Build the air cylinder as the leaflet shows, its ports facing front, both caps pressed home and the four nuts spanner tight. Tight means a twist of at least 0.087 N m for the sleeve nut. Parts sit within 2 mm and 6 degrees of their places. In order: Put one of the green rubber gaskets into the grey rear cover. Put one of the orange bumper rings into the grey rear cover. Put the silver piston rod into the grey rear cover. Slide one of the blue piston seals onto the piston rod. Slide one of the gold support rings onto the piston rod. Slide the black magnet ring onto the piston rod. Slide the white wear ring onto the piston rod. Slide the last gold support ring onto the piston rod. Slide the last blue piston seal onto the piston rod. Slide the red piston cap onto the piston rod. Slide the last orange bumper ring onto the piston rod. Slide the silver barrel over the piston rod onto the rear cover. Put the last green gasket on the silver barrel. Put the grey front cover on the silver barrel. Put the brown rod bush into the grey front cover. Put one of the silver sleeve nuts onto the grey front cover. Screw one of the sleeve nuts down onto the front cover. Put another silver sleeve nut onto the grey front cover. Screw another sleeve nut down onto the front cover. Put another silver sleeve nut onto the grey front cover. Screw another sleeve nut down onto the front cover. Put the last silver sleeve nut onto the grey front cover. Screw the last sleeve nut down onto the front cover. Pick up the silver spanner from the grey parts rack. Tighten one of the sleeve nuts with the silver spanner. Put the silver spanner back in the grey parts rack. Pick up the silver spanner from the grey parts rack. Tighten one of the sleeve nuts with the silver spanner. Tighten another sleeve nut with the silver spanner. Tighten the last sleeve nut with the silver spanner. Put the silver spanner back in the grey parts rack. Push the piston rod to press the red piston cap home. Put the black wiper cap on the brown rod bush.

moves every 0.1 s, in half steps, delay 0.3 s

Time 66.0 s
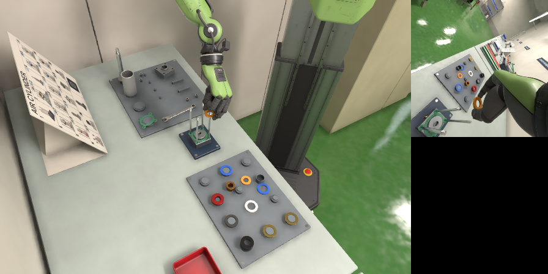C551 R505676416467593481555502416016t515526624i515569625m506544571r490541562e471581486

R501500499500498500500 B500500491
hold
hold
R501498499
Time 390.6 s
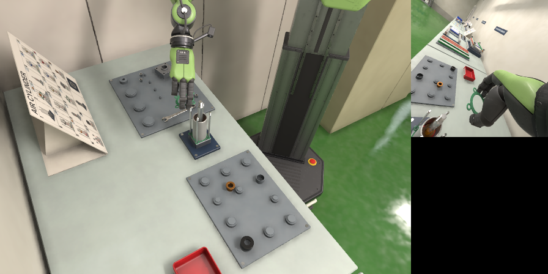C551 R490662412491597479511480403048t515514624i524577625m506578625r490541563e482572499

R523504507500476518500
R524516516502476518500
R523530526505478515500
R520540534508482512500
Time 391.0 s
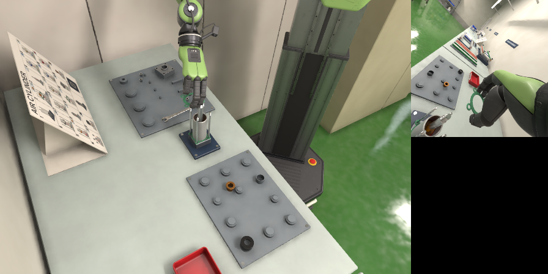C551 R495662412483596476529481406048t515514624i524577625m506578625r490541563e482573500

R518542537509486508500
R513534530507490504500
R508524521506494503500
R506512511
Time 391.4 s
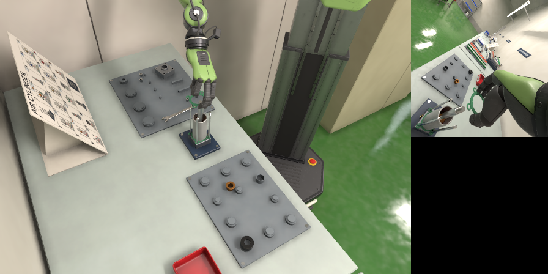C551 R499669419476595477545490411048t515514624i524577625m506578625r490541563e481576501

R503504503
hold
hold
R500500500501498501500
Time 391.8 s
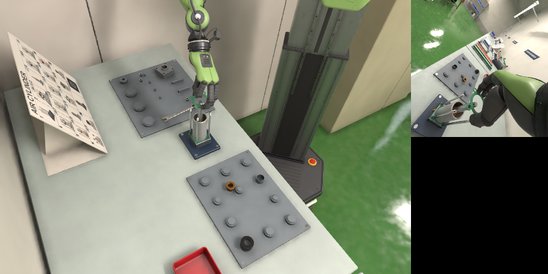C551 R500673422476595479548493412048t515514624i524577625m506578625r490541563e481577502

R500502500
hold
R500500500
hold
hold
